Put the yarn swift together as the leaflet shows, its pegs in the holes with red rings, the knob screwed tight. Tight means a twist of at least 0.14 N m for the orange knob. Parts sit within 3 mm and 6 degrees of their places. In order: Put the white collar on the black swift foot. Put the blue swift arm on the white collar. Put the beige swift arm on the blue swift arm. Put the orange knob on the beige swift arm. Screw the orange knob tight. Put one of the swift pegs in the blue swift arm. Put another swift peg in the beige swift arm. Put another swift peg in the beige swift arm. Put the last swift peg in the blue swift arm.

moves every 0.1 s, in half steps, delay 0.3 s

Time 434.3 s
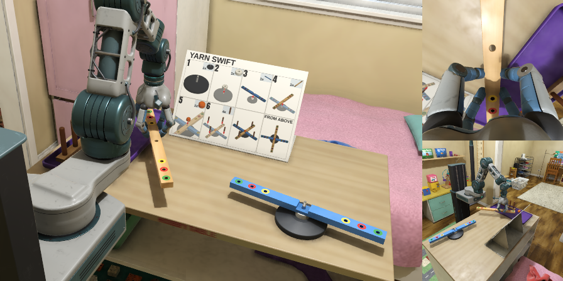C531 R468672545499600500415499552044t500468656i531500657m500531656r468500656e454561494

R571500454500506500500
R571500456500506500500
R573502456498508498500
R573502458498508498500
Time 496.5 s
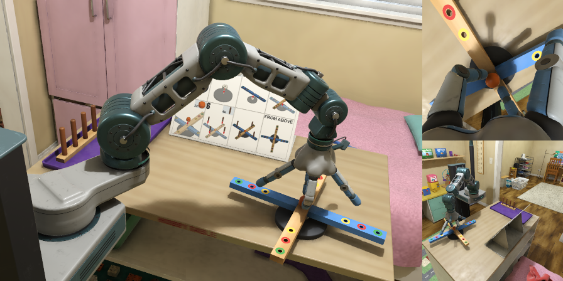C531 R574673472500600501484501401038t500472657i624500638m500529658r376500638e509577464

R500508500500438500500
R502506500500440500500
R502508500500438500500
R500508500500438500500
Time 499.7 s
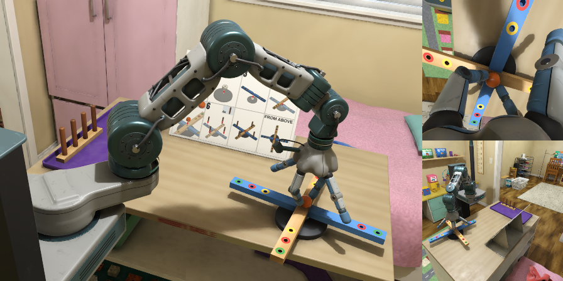C531 R574673472499600499581501559027t500477658i624500638m500523658r376500638e512574460

Ri494500506r506500506
Rt500506498i493500506m500491497r507500506
Ri494500505r506500505
Rt500505498m500492497
hold
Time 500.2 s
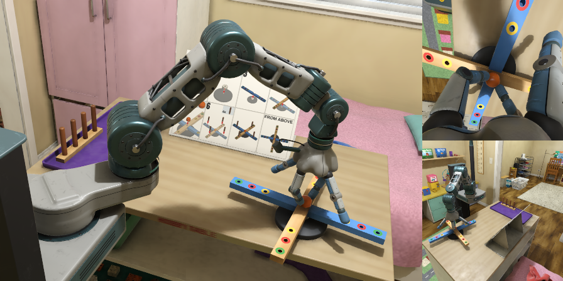C531 R574673472499600499581501559024t500478657i620500642m500522657r380500642e512574460

hold
hold
R500508500
Ri499500501r501500501
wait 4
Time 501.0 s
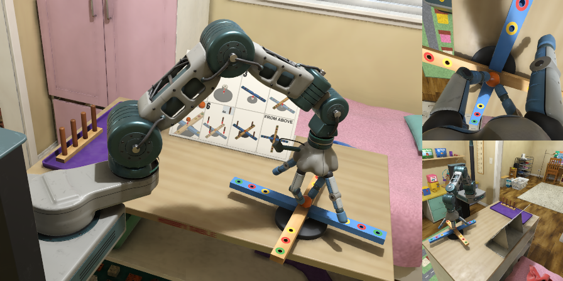C531 R574672472499600499581501559021t500480657i614500647m500520657r386500647e512574460

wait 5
R500508500500518500500
R498508500500550500500
R498510500500572500500
R500510500500580500500
R500510500500582500500
R500510500500580500500
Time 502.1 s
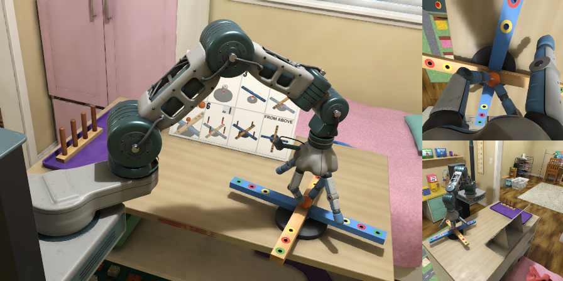C531 R574672472499600500589501545019t500481656i614500647m500519656r386500647e511574460

R500510500500580500500
R500510500500580500500
R500510500500580500500
R500502500500470500500
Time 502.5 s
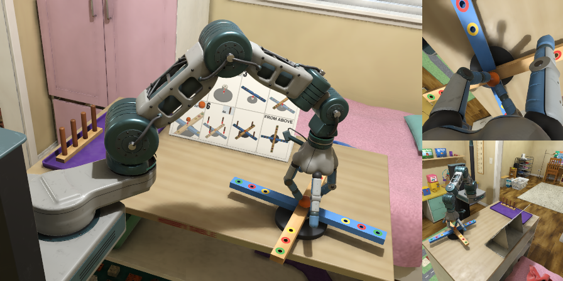C531 R574672472499600500599501487019t500481656i614500647m500519656r386500647e511575461

hold
hold
Rt500502500m500497499r501500501
Ri498500502m500497499r502500502
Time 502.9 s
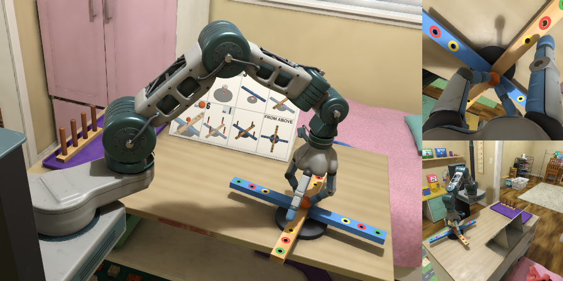C531 R573672472499600500591501460017t500482656i614500647m500518656r386500647e510575462

R500502500500500500500t500501500i499500501m500498499r501500501
Rt500495501i504500497m500505501r496500496
Rt500489502i506500495m500512503r494500495
Rt500488502m500514503
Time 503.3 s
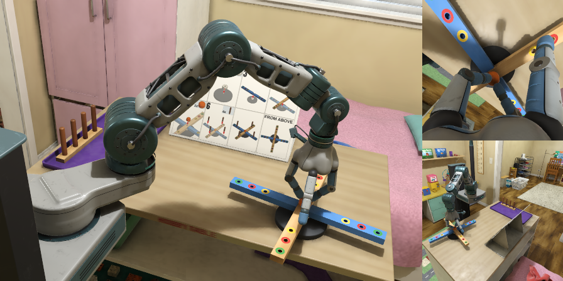C531 R574671472499600500596501471011t500484656i613500647m500515655r387500648e510575461

Ri506500495r494500495
Ri505500495r495500495
Ri505500495r495500495
Rr496500496
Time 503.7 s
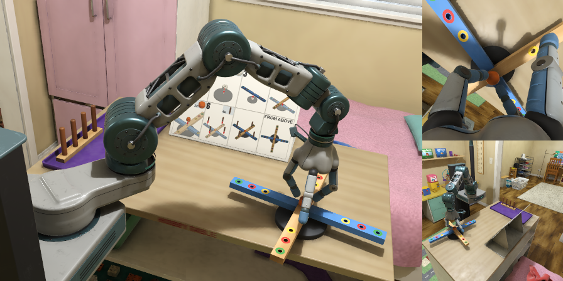C531 R574671472499600500596501471032t500474657i618500644m500525657r382500644e510574461

hold
hold
hold
Ri501500500
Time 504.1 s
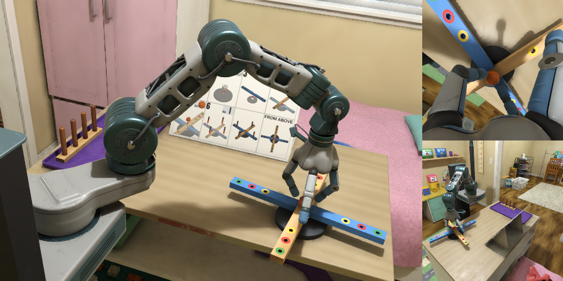C531 R574671472499600500596501471037t500472658i623500638m500528657r377500638e510574461

hold
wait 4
R500508500500486500500
R500508500500462500500
R500508500500444500500
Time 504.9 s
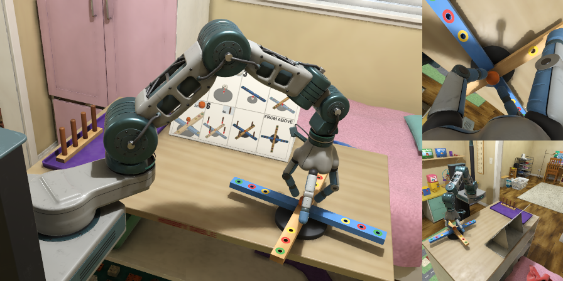C531 R574671472499600500596501471037t500472658i624500638m500528657r376500638e510574461

R500508500500438500500
R500508500500438500500
R500508500500438500500
R500508500500452500500
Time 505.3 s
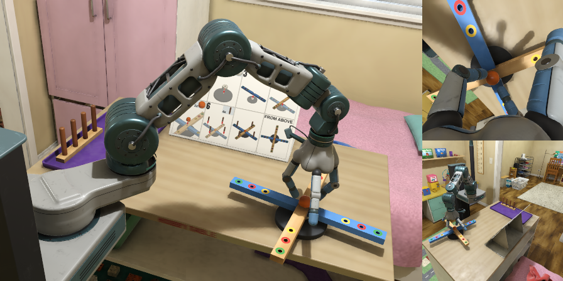C531 R574671472499600500600501495037t500472658i624500638m500528657r376500638e510574461

R500508500500478500500
hold
hold
hold
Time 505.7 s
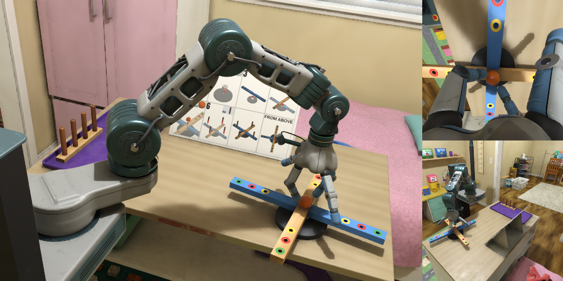C531 R574671472499600500593501538037t500472658i624500638m500528657r376500638e511574460

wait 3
Rt500505500m500495500
hold
Rt500505500
Rt500505500m500495500
